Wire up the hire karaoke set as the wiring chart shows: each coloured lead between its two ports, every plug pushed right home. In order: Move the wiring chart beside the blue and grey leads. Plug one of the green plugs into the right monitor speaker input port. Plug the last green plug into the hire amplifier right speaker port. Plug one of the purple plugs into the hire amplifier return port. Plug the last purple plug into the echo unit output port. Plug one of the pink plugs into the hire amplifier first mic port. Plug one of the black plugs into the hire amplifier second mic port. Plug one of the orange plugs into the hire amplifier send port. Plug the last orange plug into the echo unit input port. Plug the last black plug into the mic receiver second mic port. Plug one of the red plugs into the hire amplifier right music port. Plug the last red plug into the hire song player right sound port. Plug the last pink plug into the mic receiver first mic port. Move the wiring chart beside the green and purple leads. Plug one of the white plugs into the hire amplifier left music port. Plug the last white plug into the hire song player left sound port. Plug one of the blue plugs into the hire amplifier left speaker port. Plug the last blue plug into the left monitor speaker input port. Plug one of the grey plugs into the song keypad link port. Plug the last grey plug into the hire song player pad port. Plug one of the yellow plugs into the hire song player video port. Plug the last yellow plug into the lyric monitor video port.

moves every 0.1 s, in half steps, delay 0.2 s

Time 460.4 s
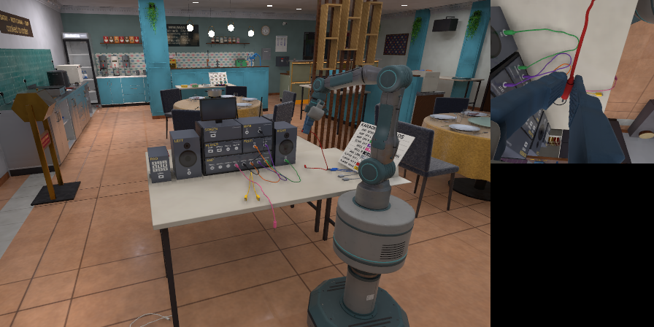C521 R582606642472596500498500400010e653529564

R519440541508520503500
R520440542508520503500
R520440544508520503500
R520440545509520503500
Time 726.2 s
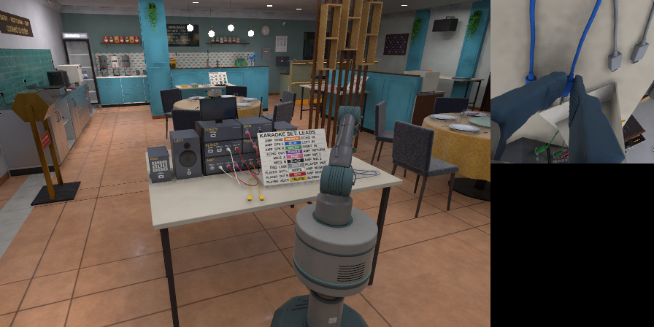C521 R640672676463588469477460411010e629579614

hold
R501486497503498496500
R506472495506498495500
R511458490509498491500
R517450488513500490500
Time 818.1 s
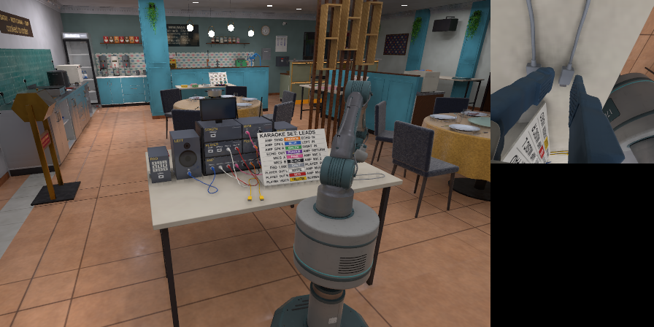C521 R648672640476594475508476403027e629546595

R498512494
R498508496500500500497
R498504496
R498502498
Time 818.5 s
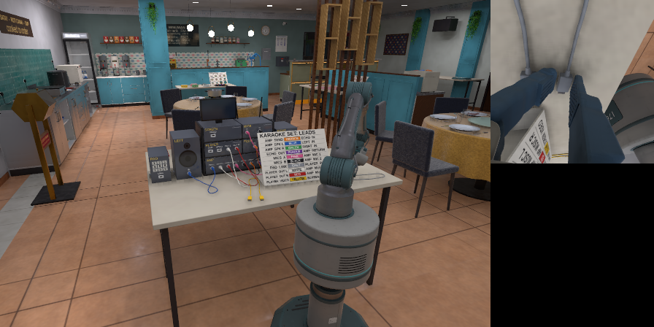C521 R648676639475594475507476403021e630548596

R498502498
R500504500
R500504498
R498502498
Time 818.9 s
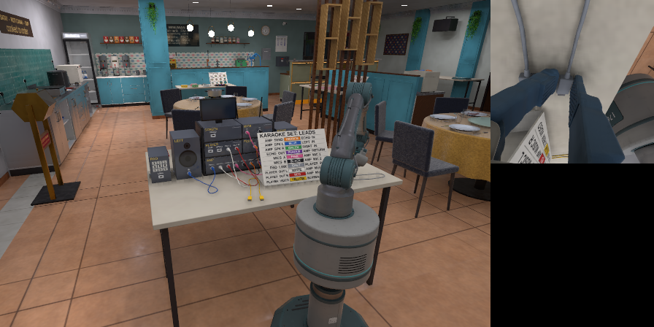C521 R648677639475594475507476403021e631549597

R498500496500500498479
hold
R498500498500500500500
R498500498
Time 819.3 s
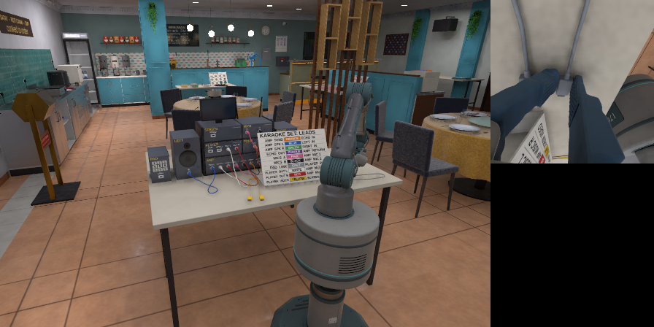C521 R648677639476594475507476403021e631549597

hold
hold
R498484496
R498468496
R502450498
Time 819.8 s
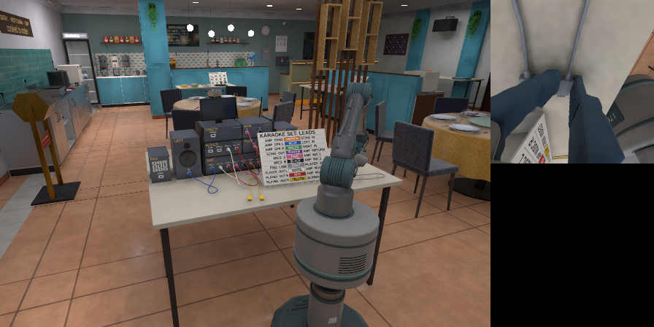C521 R648677639476594475507476403018e631549597

R508442502502502498500
R512438504502504498500
R514438503502504498500
R518434505502504496500
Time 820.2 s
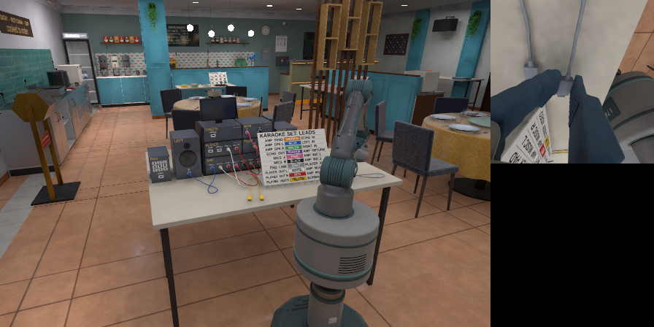C521 R649669639476594476506477403018e629545593

R522432505504506496500
R522432505504506496500
R522434504504506496500
R522436504504506496500
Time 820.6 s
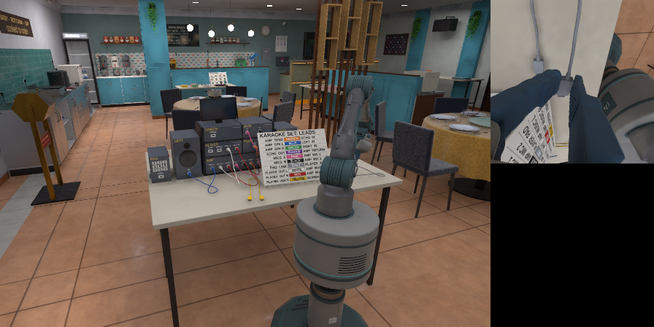C521 R653656641478595479502478402018e627540587

R524436502504506496500
R524436500502506496500
R524434502502506496500
R519434504504506496500
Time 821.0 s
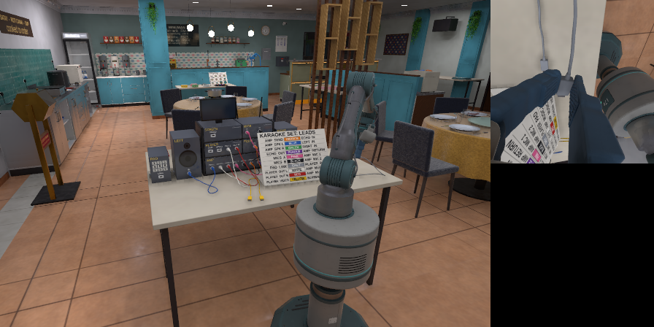C521 R658642642479596482497481402018e626536582

R514436502503506496500
R510436501501506494500
R508436499
R508434499501504496500
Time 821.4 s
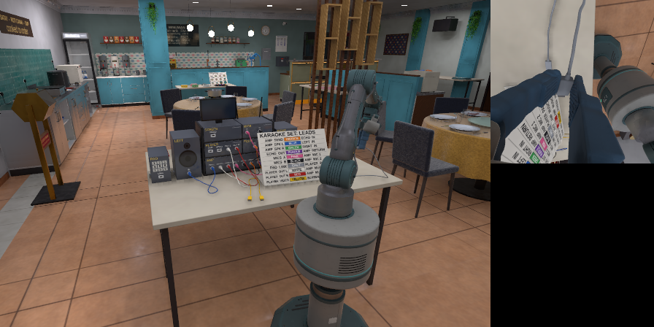C521 R662629643482597485492483402018e624533578

R510432498501506496500
R510434498501506496500
R510436498501506496500
R510434500501506496500
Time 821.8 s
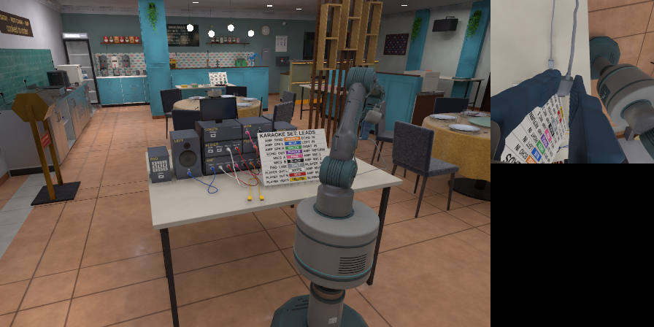C521 R665615643485598486488484402018e622531575

R508432500501506496500
R506440499499506496500
R505450497500504498500
R503462497502502498500
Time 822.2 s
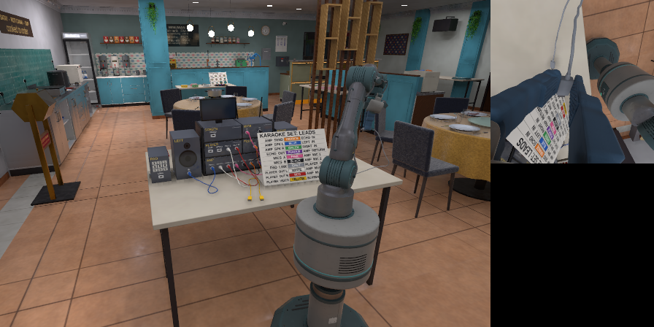C521 R667602643487598488483486402018e622530573

R503474497501502498500
R500484498
hold
hold
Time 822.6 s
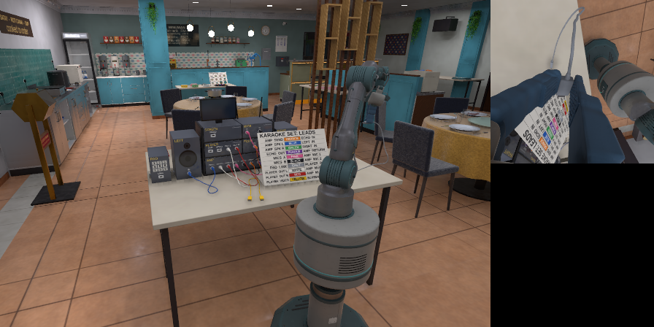C521 R668594643489599489480486403018e621530572

hold
hold
hold
hold
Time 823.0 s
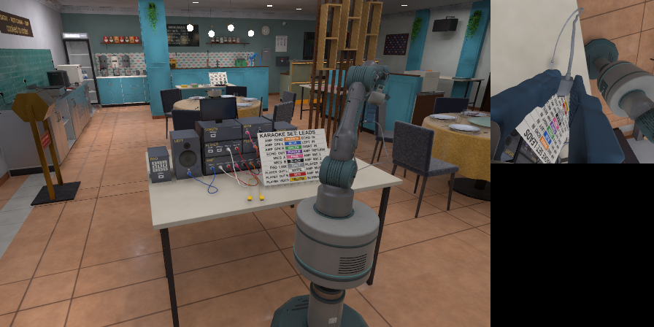C521 R668593643489599488480486403018e622530573

R500494498
R500486498e503492503
R499478496e503482503
R497470497e500472502
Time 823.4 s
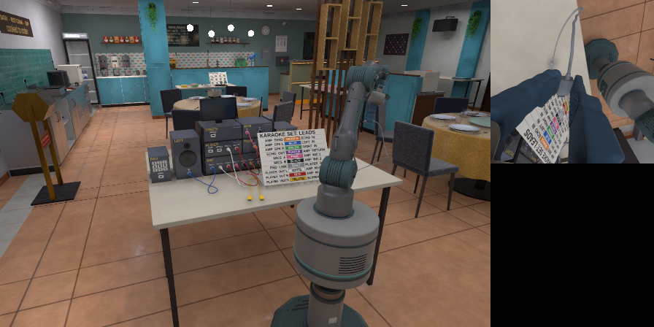C521 R668593643489599488480486403018e622530573

R497464497e503466503
R498454499e503460503
R498448499e503458503
R497444497e503458503
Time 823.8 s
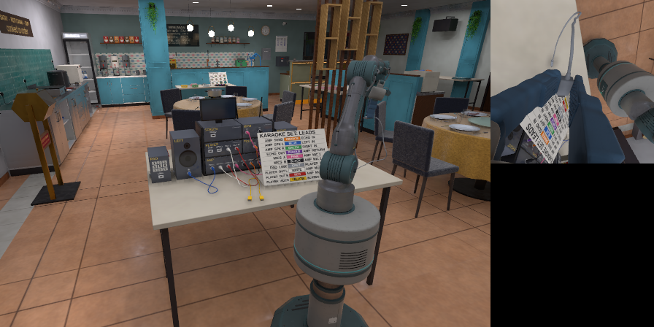C521 R668586643489599488480486403018e622524573

R499446496e503460503
R499452496e503460503
R499456496e503460503
R497456497e503460503
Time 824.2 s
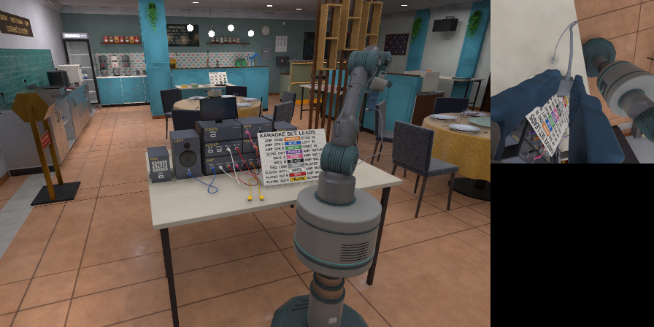C521 R668576643489599488480486403018e622515573

R497458497e503460503
R498456499e503460503
R498452499e503460503
R497454497e503460503
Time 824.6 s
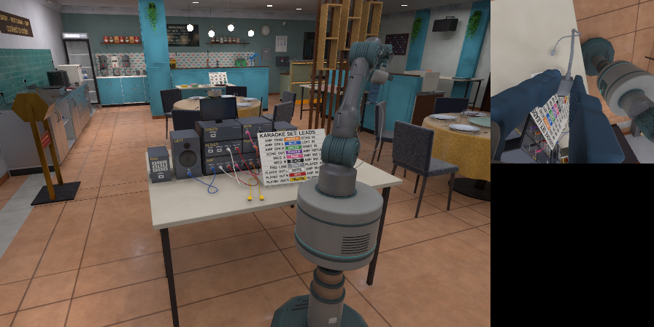C521 R668567643489599488480486403018e622506573

R497456497e503460503
R499454496e503460503
R499454496e503460503
R497456497e503460503
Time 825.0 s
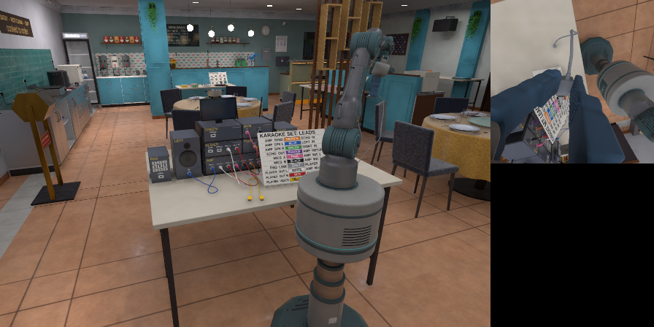C521 R668558643489599488480486403018e622497573

R497458497e503460503
R498454499e503460505
R499454496e503460503
R497456497e503460503
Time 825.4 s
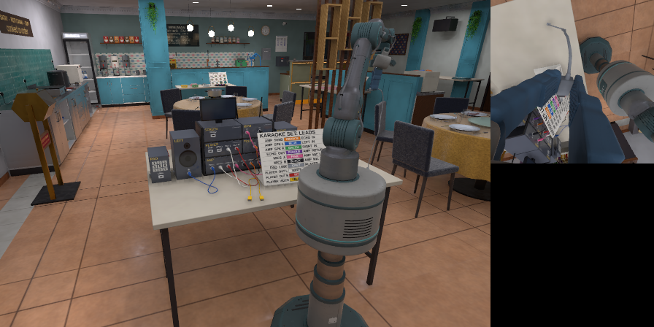C521 R668549643489599488480486403018e622488573

R497456497e503460503
R497454497e503460505
R497456497e503460503
R499456496e503460503
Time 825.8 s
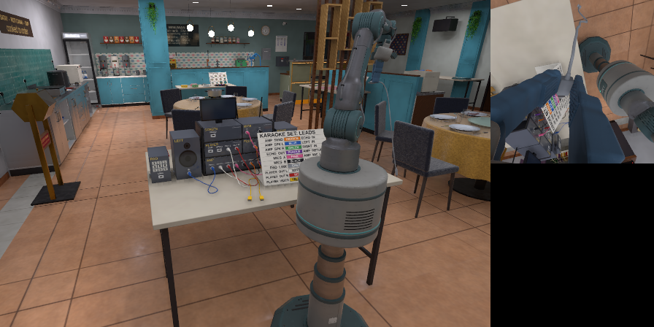C521 R668540643489599488480486403018e622479573

R499454496e503460505
R497454497e503460505
R497454497e503460505
R497456497e503460505
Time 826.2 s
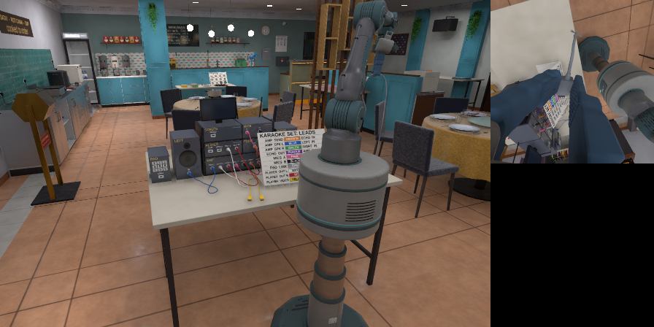C521 R669531643489599488480486403018e622470572

R497456497e503460505
R497454497e503460505
R497454497e503460505
R497458497e503460503
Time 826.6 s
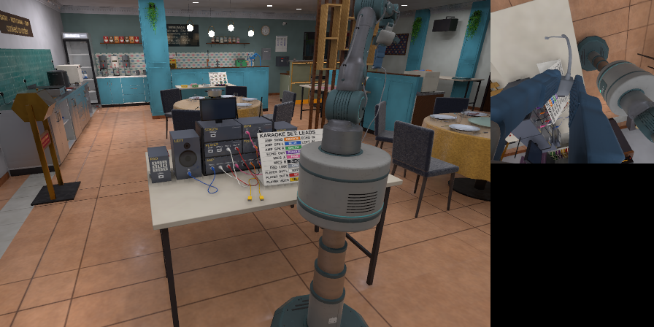C521 R668522643489599488480486403018e622461573

R497466497e503460503
R499474496e503468505
R499482496
hold
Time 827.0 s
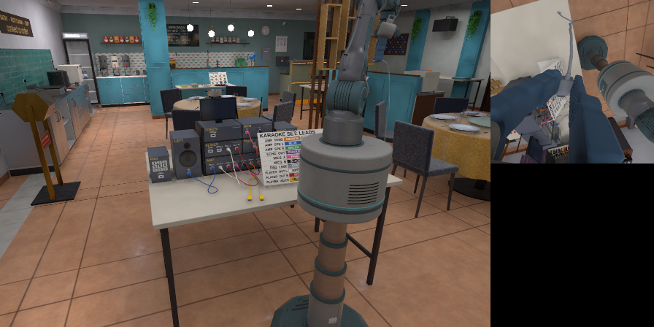C521 R668515643488599488480486403018e621453572

hold
hold
hold
hold
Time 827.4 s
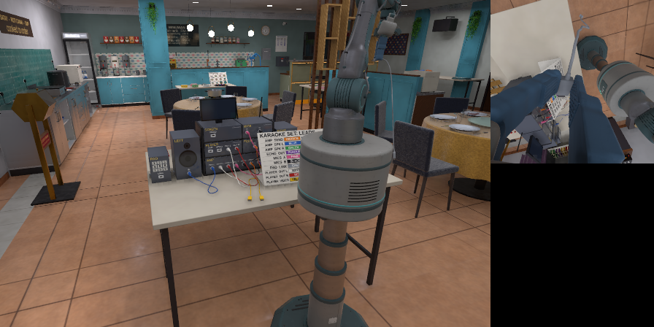C521 R668514643489599488480486403018e622450572

hold
hold
hold
hold
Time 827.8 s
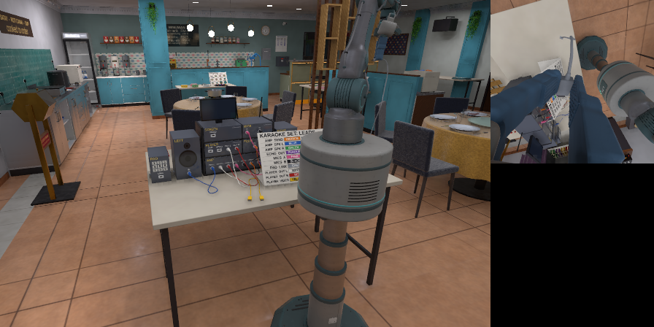C521 R668514643489599488480486403018e621450572

hold
hold
hold
hold
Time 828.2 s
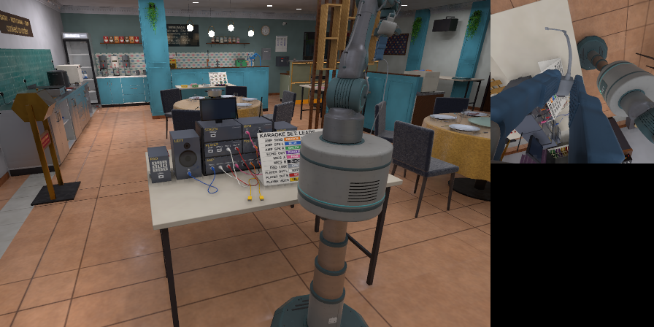C521 R668513643489599488480486403018e621450572

hold
hold
hold
hold
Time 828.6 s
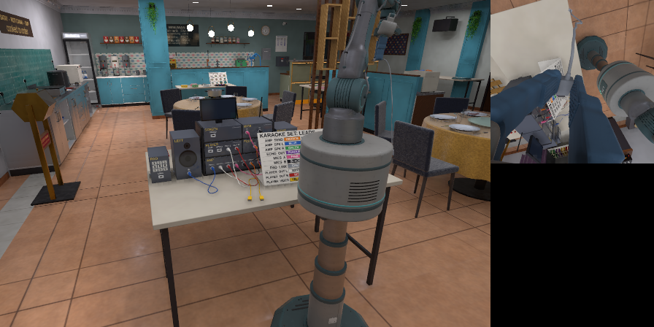C521 R668513643489599488480486403018e621450572

hold
hold
hold
hold
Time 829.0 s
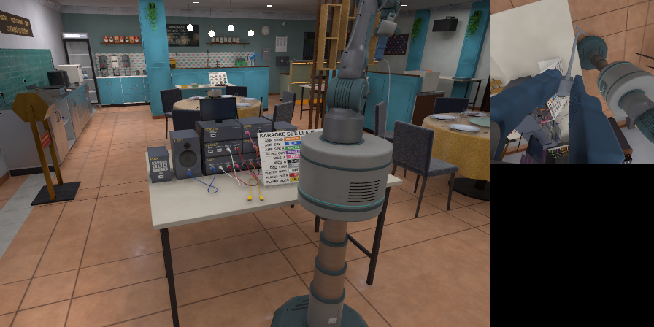C521 R668513643489599488480486403018e621450572

hold
hold
hold
hold
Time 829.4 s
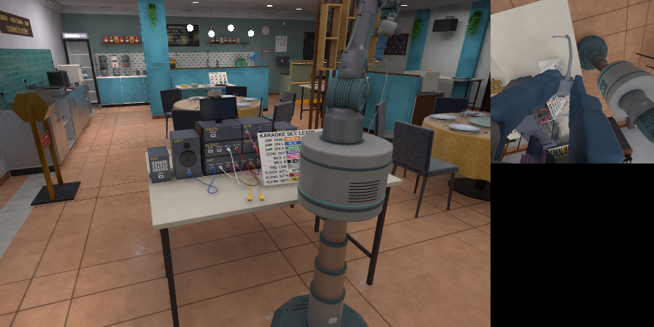C521 R668513643489599488480486403018e621450572

hold
hold
hold
hold
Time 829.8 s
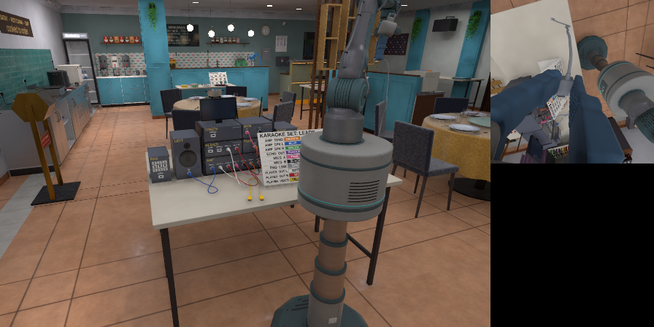C521 R668513643489599488480486403018e621450572

hold
hold
hold
hold
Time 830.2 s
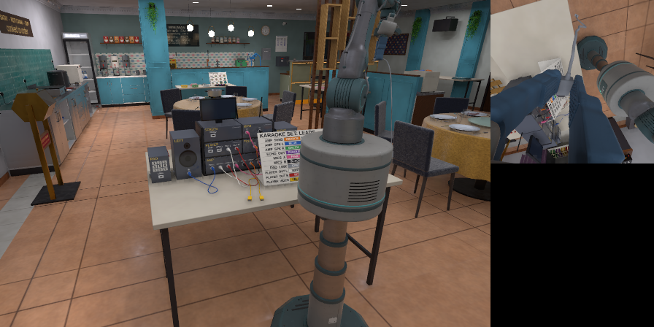C521 R668513643489599488480486403018e621450572

hold
hold
hold
hold
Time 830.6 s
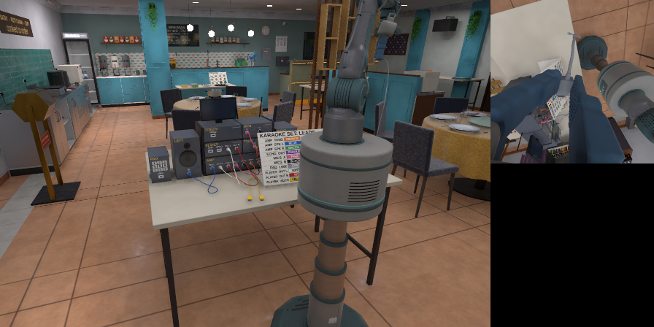C521 R668513643489599488480486403018e621450572

hold
hold
hold
hold
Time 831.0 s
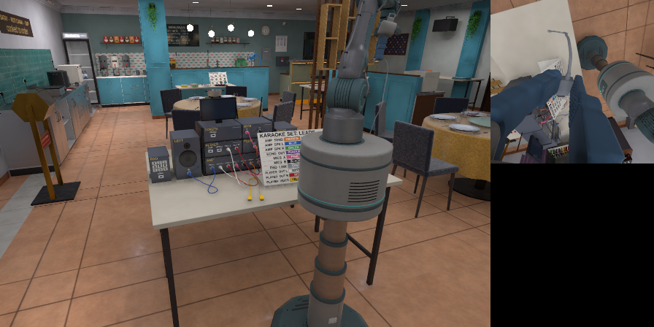C521 R668513643489599488480486403018e621450572

hold
hold
hold
hold
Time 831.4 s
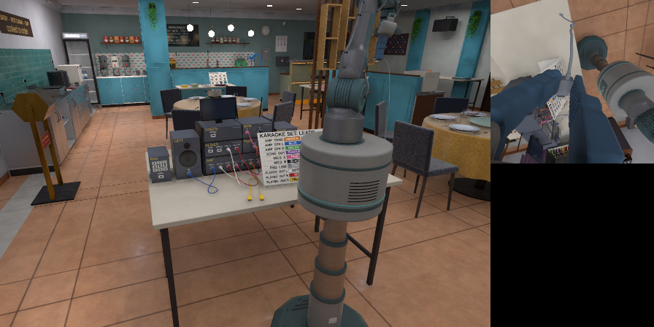C521 R668513643489599488480486403018e621450572

hold
hold
hold
hold
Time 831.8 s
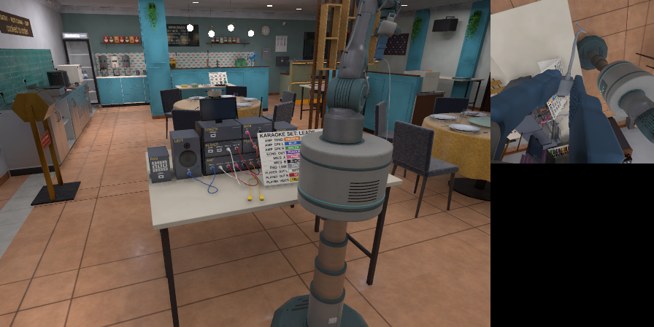C521 R668513643489599488480486403018e621450572

hold
hold
hold
hold
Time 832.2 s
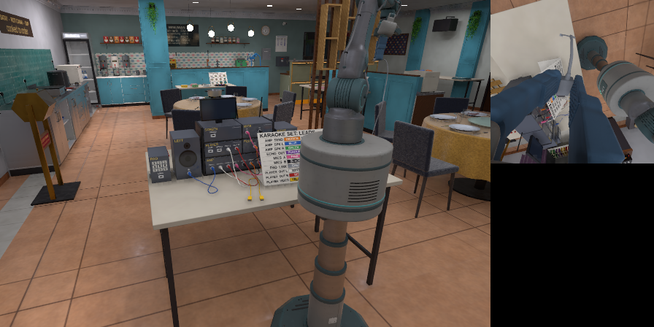C521 R668513643489599488480486403018e621450572

R491496496500502500500
R482496494500504500500
R473496492500506500500
R466494490500508500500
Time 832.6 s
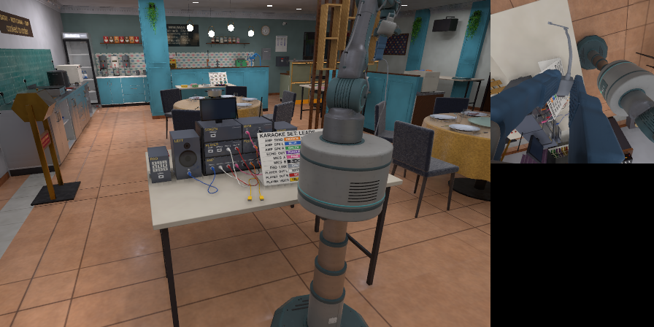C521 R668513643488599488479486403018e621450572

R459494486500510500500
R454494484500512500500
R449494484500512500500
R444494485500514500500
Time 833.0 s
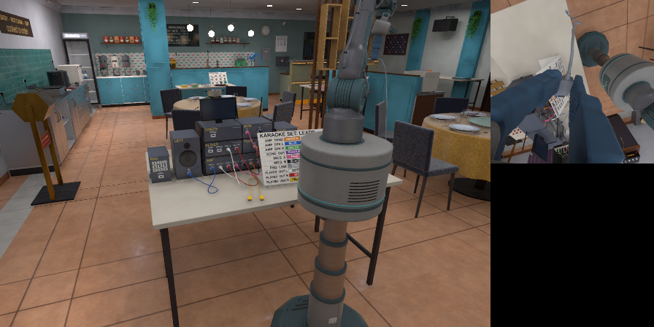C521 R661513642488599489473486405018e618448569

R437496484500516500500
R429496483500516500500
R417492479500518500500
R407488479500522500500
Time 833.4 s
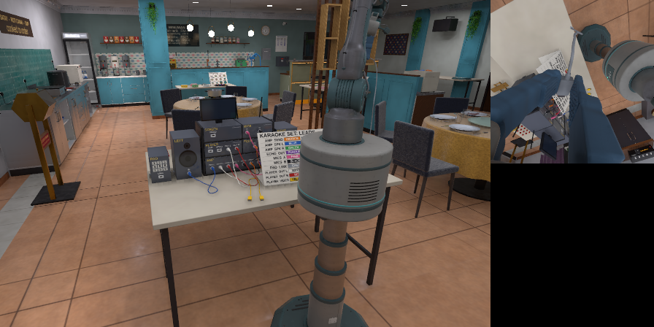C521 R649513639487599490463486408018e611445563

R403488477500524500500
R406488475500522500500
R407490475498520501500
R408492478498520501500
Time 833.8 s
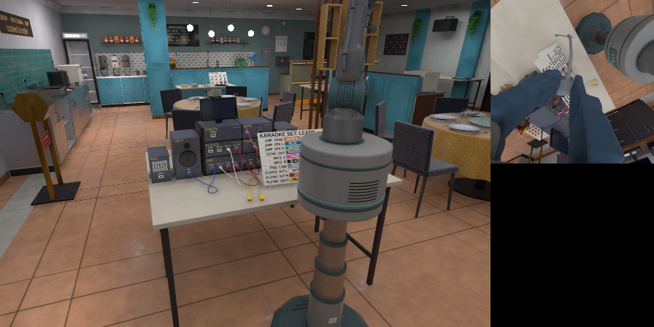C521 R630511635487599492449487415018e603441554

R406494477498518501500
R406494472501516502500
R410494471501514502500
R415496474500514503500
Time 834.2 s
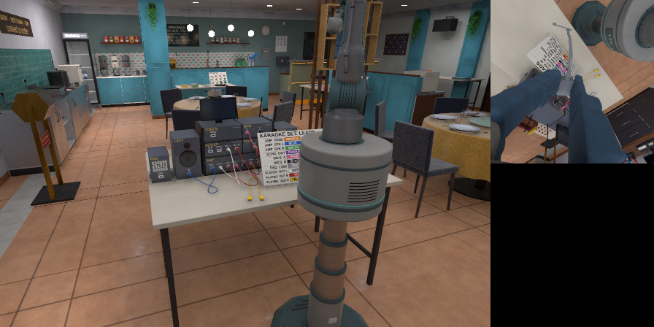C521 R610510631487599493437486423018e597439544

R414498479500516503500
R411498478500516503500
R407496476501514501500
R408494474500514503500
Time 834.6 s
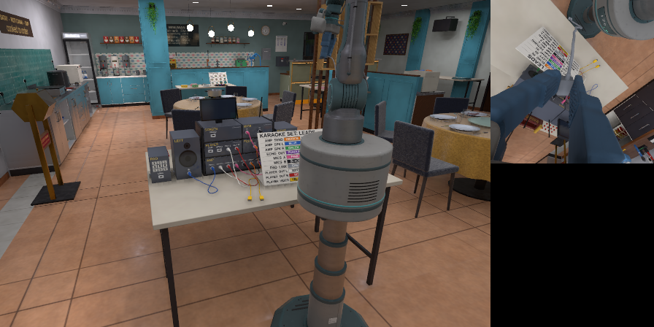C521 R592510626486599495429487431018e595439535

R407494474499516502500
R409494476499516502500
R406494475500516503500
R408496471500514503500
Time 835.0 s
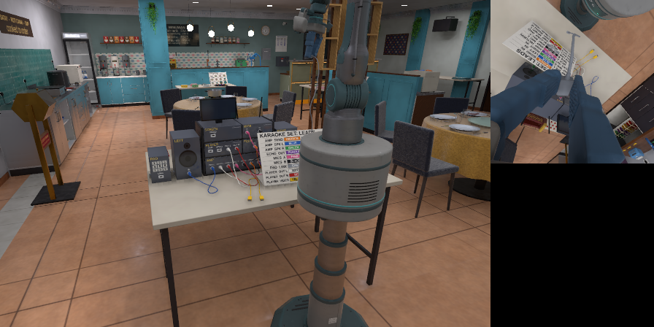C521 R573510621486599497422487439018e595439530

R413498469501510503500
R419498468501508503500
R418498465501508503500
R415498462501506503500
